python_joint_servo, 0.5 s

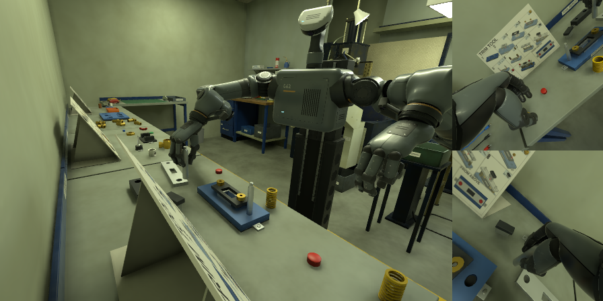R joints 61 55 -66 110 41 -75 76, 626 -108 969, 1 1 -100, 100 -6 1, 12, tips 17 33 123, 25 61 124, 6 62 124, -14 43 56. L joints -6 66 19 126 70 -78 10, 491 390 1032, -1 0 -100, -96 27 1, 34, tips 17 -22 123, 26 -72 124, 6 -73 124, -13 -40 67. Torso joints 659. Base. Camera 998 480 1232, -65 -69 -31, -73 68 2
right.servo_j([1.059, 0.958, -1.149, 1.925, 0.713, -1.303, 1.326])
right.gripper.move(0.012)
right.move_thumb(0.017, 0.033, 0.123)
right.move_index(0.025, 0.061, 0.124)
right.move_middle(0.006, 0.062, 0.124)
right.move_ring(-0.014, 0.043, 0.056)
left.servo_j([-0.106, 1.149, 0.332, 2.203, 1.226, -1.357, 0.179])
left.gripper.move(0.034)
left.move_thumb(0.017, -0.022, 0.123)
left.move_index(0.026, -0.072, 0.124)
left.move_middle(0.006, -0.073, 0.124)
left.move_ring(-0.013, -0.040, 0.067)
torso.move(0.659)
base.move(0.000, 0.000, 0.000)

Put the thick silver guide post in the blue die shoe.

right.servo_j([1.072, 0.816, -1.216, 2.050, 0.619, -1.541, 1.589])
right.gripper.move(0.000)
right.move_thumb(0.019, 0.048, 0.118)
right.move_index(0.024, 0.053, 0.122)
right.move_middle(0.006, 0.055, 0.121)
right.move_ring(-0.013, 0.043, 0.056)
left.servo_j([-0.107, 1.148, 0.332, 2.205, 1.225, -1.357, 0.180])
left.move_thumb(0.018, -0.022, 0.124)
left.move_ring(-0.013, -0.041, 0.066)
